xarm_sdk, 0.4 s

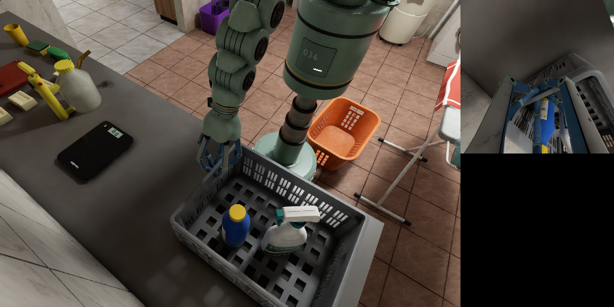R 690 -39 155, 24 -1 -97, 1 100 -1, 13, tips 0 -3 186, 8 -3 188, 10 14 191, -10 14 191, -7 -2 189. Camera 958 184 735, -48 -31 -82, -57 82 3
arm.set_servo_cartesian([690.3, -38.6, 155.3, -179.6, 13.7, 179.6])
arm.set_gripper_position(59)
arm.move_thumb(0.0, -3.1, 186.3)
arm.move_index(7.7, -2.5, 188.4)
arm.move_middle(10.1, 14.0, 190.9)
arm.move_ring(-10.2, 14.0, 191.3)
arm.move_little(-7.3, -2.4, 189.3)

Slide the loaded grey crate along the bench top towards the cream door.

arm.set_servo_cartesian([717.6, 36.4, 159.5, -179.9, 14.3, 179.4])
arm.set_gripper_position(154)
arm.move_thumb(0.0, 13.8, 176.4)
arm.move_index(-24.3, 8.5, 169.4)
arm.move_middle(-14.8, -20.6, 168.4)
arm.move_ring(16.0, -22.8, 167.8)
arm.move_little(26.6, 8.6, 168.4)
